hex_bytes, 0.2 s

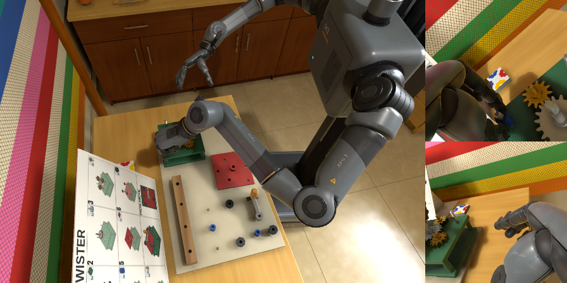R -50 712 728, 13 60 -79, -99 3 -14, 96, tips 17 -13 122, 29 106 123, 6 107 125, -18 107 121. L -122 722 442, -4 100 2, 99 4 13, 4, tips 17 -31 123, 25 -59 125, 6 -44 67, -13 -41 60. Base. Camera 827, 2 84 55, 100 -2 0

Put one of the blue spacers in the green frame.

8008008008008008000008008008008008008008008008008008008007FC7FF859800800800FFF800800800800800800800800800800800800800800800
